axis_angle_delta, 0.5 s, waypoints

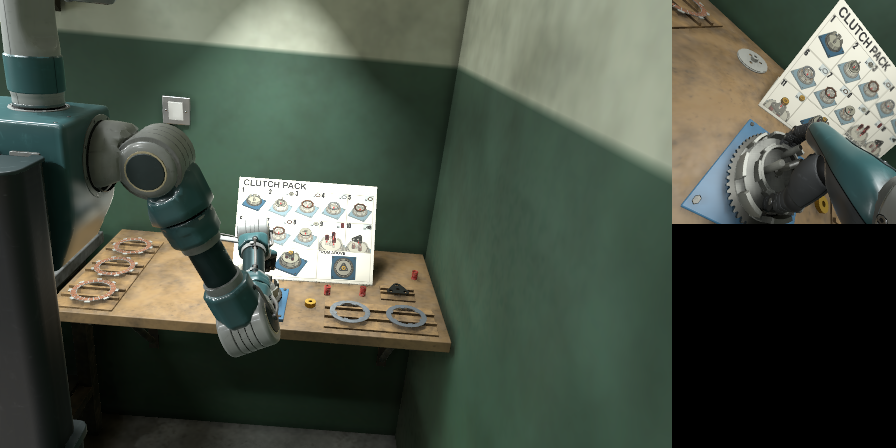R 516 -268 58, 1 -4 -100, 100 -1 1, 73, tips 15 1 125, 24 88 126, 6 89 125, -10 43 56, -22 42 51. Base. Camera -722 -429 757, 92 -3 -38, 0 -100 9

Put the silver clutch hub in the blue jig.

position: 0.0 0.1 0.0; rotation: 0.70 0.71 0.09 0.1; gripper: 7.8; thumb: 0.0 -0.3 0.0; index: 0.0 0.3 0.0; middle: 0.0 0.3 0.0; ring: 0.0 0.0 0.0; little: 0.0 0.0 0.0
base: 0.0 0.0 0.0
